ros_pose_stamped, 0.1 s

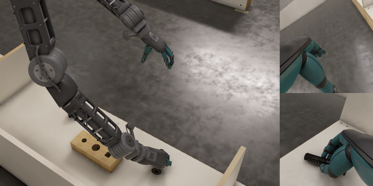R 419 -362 22, 7 37 -93, 99 -17 0, 14, tips 16 34 122, 24 64 124, 6 64 124, -10 42 56. L 389 10 184, 0 -3 -100, -98 22 -1, 96, tips 15 12 123, 21 -106 124, 4 -106 125, -13 -107 122. Camera 445 -1125 1151, -8 70 -71, 100 9 -3
right_pose: {position: {x: 0.4188, y: -0.3623, z: 0.0218}, orientation: {x: -0.751, y: -0.632, z: -0.150, w: 0.123}}
right_gripper: {position: 0.0144}
right_thumb: {thumb_x: 0.0157, thumb_y: 0.0343, thumb_z: 0.1225}
right_index: {index_x: 0.0236, index_y: 0.0636, index_z: 0.1245}
right_middle: {middle_x: 0.0060, middle_y: 0.0639, middle_z: 0.1243}
right_ring: {ring_x: -0.0101, ring_y: 0.0423, ring_z: 0.0564}
left_pose: {position: {x: 0.3889, y: 0.0103, z: 0.1842}, orientation: {x: 0.625, y: -0.781, z: 0.011, w: 0.008}}
left_gripper: {position: 0.0960}
left_thumb: {thumb_x: 0.0150, thumb_y: 0.0120, thumb_z: 0.1231}
left_index: {index_x: 0.0211, index_y: -0.1056, index_z: 0.1242}
left_middle: {middle_x: 0.0040, middle_y: -0.1062, middle_z: 0.1253}
left_ring: {ring_x: -0.0126, ring_y: -0.1069, ring_z: 0.1215}

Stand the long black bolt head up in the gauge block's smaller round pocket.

right_pose: {position: {x: 0.4147, y: -0.3638, z: 0.0426}, orientation: {x: -0.750, y: -0.636, z: -0.139, w: 0.116}}
right_gripper: {position: 0.0000}
right_thumb: {thumb_x: 0.0167, thumb_y: 0.0483, thumb_z: 0.1185}
right_index: {index_x: 0.0226, index_y: 0.0556, index_z: 0.1225}
right_middle: {middle_x: 0.0060, middle_y: 0.0559, middle_z: 0.1213}
right_ring: {ring_x: -0.0101, ring_y: 0.0429, ring_z: 0.0558}
left_pose: {position: {x: 0.3885, y: 0.0098, z: 0.1843}, orientation: {x: 0.625, y: -0.781, z: 0.011, w: 0.008}}
